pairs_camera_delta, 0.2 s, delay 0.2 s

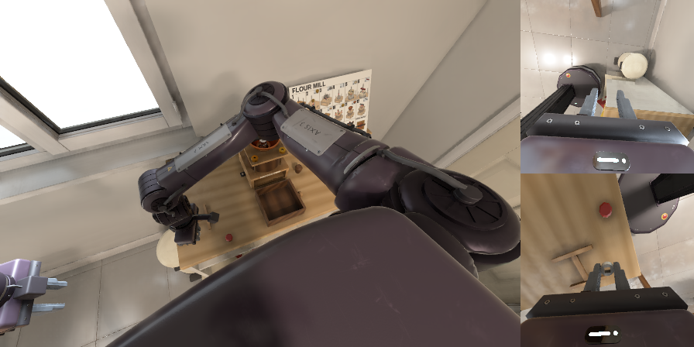R -214 201 632, -1 56 83, 10 83 -55, 22. L -452 273 419, -1 55 83, -39 -77 51, 35. Base. Head -33 56. Camera 713, 0 -56 -83

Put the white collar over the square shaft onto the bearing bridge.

R: position x=+46 y=-84 z=-3 rotation rx=-0.1 ry=+9.1 rz=+12.9 grip=-12 | L: position x=+0 y=+0 z=+0 rotation rx=+0.0 ry=-0.1 rz=+0.0 | base forward=+0 left=+0 turn_left=+0.0
